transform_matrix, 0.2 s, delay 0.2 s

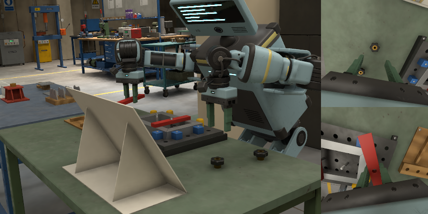R 549 -155 139, 0 -1 -100, 45 -90 0, 28. L 544 375 136, 0 0 -100, 1 -100 0, 62. Base. Camera 1335 1242 465, -54 -81 -22, -83 56 -5
right matrix: 0.895 0.446 -0.005 0.549 0.446 -0.895 -0.007 -0.155 -0.008 0.004 -1.000 0.139; gripper: 0.028
left matrix: 1.000 0.010 0.001 0.544 0.010 -1.000 0.000 0.375 0.001 0.000 -1.000 0.136; gripper: 0.062
base: 0.000 0.000 0.000

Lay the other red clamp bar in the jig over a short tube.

right matrix: 0.979 0.206 -0.007 0.520 0.206 -0.979 0.003 -0.094 -0.006 -0.004 -1.000 0.142; gripper: 0.000
left matrix: 1.000 0.010 0.005 0.544 0.010 -1.000 -0.001 0.375 0.005 0.001 -1.000 0.137
